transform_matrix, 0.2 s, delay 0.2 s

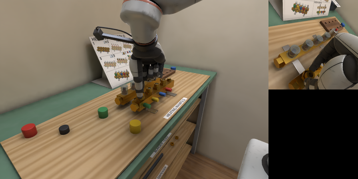R 527 126 96, 1 1 -100, 53 -85 0, 7, tips 22 47 176, 22 86 178, 10 64 89, -15 61 79, -31 59 72. Base. Camera 209 499 321, 63 -66 -41, -73 -68 -2
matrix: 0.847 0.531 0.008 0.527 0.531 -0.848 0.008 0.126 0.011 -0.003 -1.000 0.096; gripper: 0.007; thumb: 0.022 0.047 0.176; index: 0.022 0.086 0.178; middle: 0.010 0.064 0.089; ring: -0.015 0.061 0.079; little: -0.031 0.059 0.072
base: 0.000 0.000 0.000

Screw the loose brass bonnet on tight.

matrix: 0.951 -0.310 -0.004 0.528 -0.310 -0.951 0.002 0.127 -0.004 -0.001 -1.000 0.096; gripper: 0.000; thumb: 0.024 0.065 0.171; index: 0.025 0.068 0.172; little: -0.030 0.059 0.072
